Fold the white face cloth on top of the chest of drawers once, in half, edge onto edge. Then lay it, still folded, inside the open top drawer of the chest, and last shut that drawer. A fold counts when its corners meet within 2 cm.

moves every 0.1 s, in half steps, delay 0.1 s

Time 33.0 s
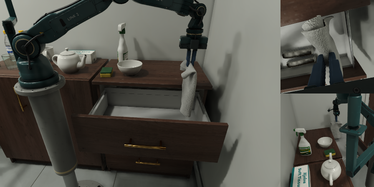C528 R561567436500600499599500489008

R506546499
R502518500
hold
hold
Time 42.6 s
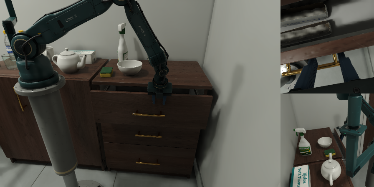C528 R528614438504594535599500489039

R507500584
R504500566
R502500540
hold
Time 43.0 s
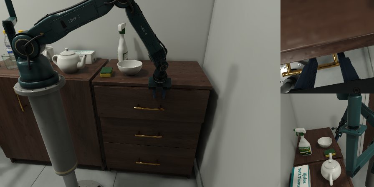C528 R529614452504594535599500489039

hold
hold
R500500510
R500500516
R499500520
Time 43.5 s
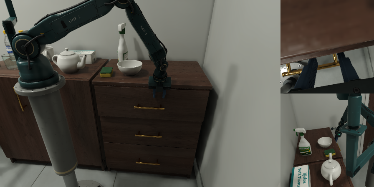C528 R529614453504594535599500489039

R500500524
R499500522
R499500522
R499500522
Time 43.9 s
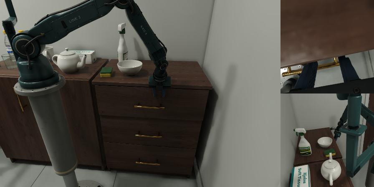C528 R530614455504594535599500489039

R499500522
R499500522
R499500520
R499500522
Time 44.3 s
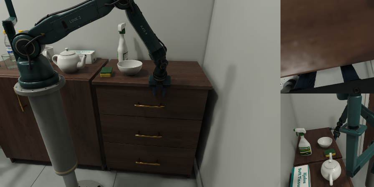C528 R530614458504594535599499489039

R500500524
R500500500502500500500
R498500500504500499500
hold
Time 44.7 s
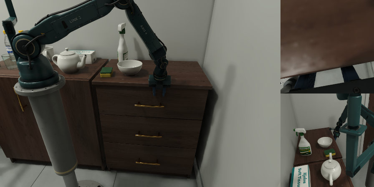C528 R530614458504594534599500489039

hold
R500500502
hold
R499496494502498500500
R498486472504498501500
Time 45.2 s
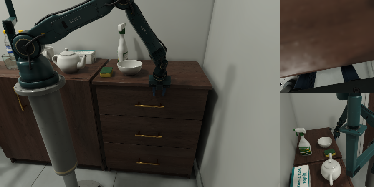C528 R530614458504594535599500489039

R496472448
R493452430
R493432426496500501500
R494414432492500501500
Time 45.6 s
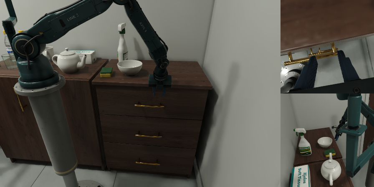C528 R529609449503593537599500490039

R495404442486500502500
R496400446484500502500
R495404452486500502500
R496418458488500502500
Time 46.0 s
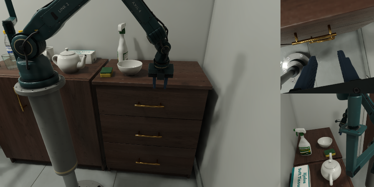C528 R527590436503595530599500490039

R497438470490500502500
R500468484
hold
hold
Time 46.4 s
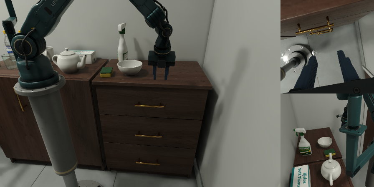C528 R527577430502597524599500489039

hold
hold
hold
hold
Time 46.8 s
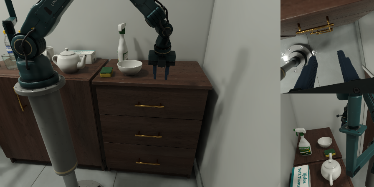C528 R527577430502597523599501489039

hold
hold
hold
hold
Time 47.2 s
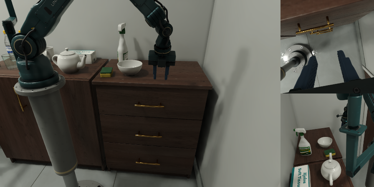C528 R527577430502597523599501489039

done
